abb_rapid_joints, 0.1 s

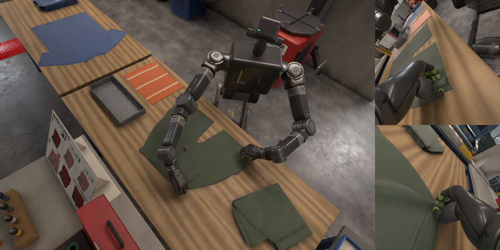R joints 80 24 -54 22 90 -63 -62, 709 -301 15, 7 0 -100, 68 73 4, 4, tips 17 45 119, 20 63 124, 4 64 123, -13 64 122, -28 65 110. L joints 64 21 -54 77 94 -95 -76, 466 53 15, -2 -3 -100, 57 82 -4, 29, tips 15 -25 124, 21 -70 125, 4 -70 125, -13 -71 121, -28 -73 110. Torso joints 231. Base. Camera 1101 -270 1095, -59 -4 -81, -15 99 6
T_ROB_R: MoveAbsJ [79.6,23.9,-53.7,22.4,90.0,-62.7,-62.5], vmax, fine, tool0;
T_ROB_R: g_MoveTo 3.8;
T_ROB_R: Set_thumb [17.0,44.8,118.9];
T_ROB_R: Set_index [20.4,63.3,123.7];
T_ROB_R: Set_middle [3.8,63.9,123.5];
T_ROB_R: Set_ring [-12.9,63.7,121.9];
T_ROB_R: Set_little [-28.0,65.5,109.5];
T_ROB_L: MoveAbsJ [63.8,21.0,-54.4,76.9,93.9,-94.8,-76.4], vmax, fine, tool0;
T_ROB_L: g_MoveTo 29.3;
T_ROB_L: Set_thumb [14.7,-25.4,123.7];
T_ROB_L: Set_index [20.8,-69.7,125.0];
T_ROB_L: Set_middle [4.1,-69.7,125.0];
T_ROB_L: Set_ring [-12.7,-70.8,121.3];
T_ROB_L: Set_little [-27.6,-72.7,109.6];
Set_torso [231.0];
Set_base [0.0,0.0,0.0];

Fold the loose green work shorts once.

T_ROB_R: MoveAbsJ [79.7,23.6,-53.7,21.8,90.0,-62.7,-62.8], vmax, fine, tool0;
T_ROB_R: g_MoveTo 10.1;
T_ROB_R: Set_thumb [16.0,35.8,122.9];
T_ROB_R: Set_index [20.4,63.2,124.7];
T_ROB_R: Set_middle [3.8,64.9,124.5];
T_ROB_R: Set_ring [-12.9,64.7,121.9];
T_ROB_R: Set_little [-28.0,66.5,109.5];
T_ROB_L: MoveAbsJ [63.6,21.0,-54.6,76.5,93.7,-94.7,-76.7], vmax, fine, tool0;
T_ROB_L: g_MoveTo 24.1;
T_ROB_L: Set_thumb [15.7,-34.4,121.7];
T_ROB_L: Set_index [20.8,-65.7,124.0];
T_ROB_L: Set_middle [4.1,-67.7,124.0];
T_ROB_L: Set_ring [-12.7,-64.8,121.3];
T_ROB_L: Set_little [-27.6,-67.6,109.6];
Set_base [0.0,0.2,0.0];
